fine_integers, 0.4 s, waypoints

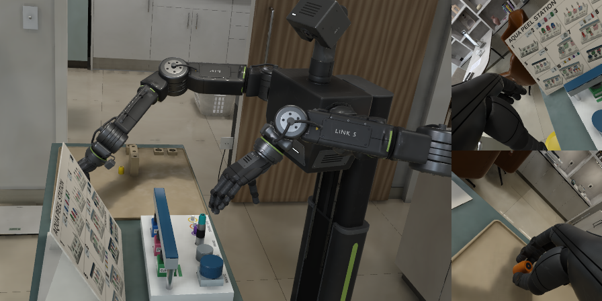R 674 -204 42, 0 0 -100, 98 -20 0, 12, tips 13 26 104, 20 50 106, 5 52 105, -8 34 50, -18 33 46. L 453 344 289, 0 0 -100, -100 0 0, 81, tips 13 10 103, 18 -89 104, 3 -90 105, -11 -90 102, -24 -88 86. Base. Camera 941 1240 836, -42 -82 -39, -91 41 11
67387,-20375,4235,-24320,-19875,-19,1245,1278,2626,10417,2025,5045,10575,533,5216,10521,-802,3446,5040,-1752,3348,4578,45325,34383,28936,22202,-22191,-8,8060,1263,1032,10331,1775,-8901,10426,334,-8951,10525,-1056,-9013,10209,-2365,-8788,8574,0,0,0

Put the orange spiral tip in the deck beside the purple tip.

67402,-20309,4610,-24300,-19878,0,0,1335,3226,10266,1948,4698,10478,526,4874,10403,-808,3493,4959,-1732,3385,4556,45327,34384,28956,22202,-22188,-4,8060,1263,1032,10331,1775,-8901,10426,334,-8951,10526,-1056,-9013,10209,-2365,-8788,8574,7,10,1
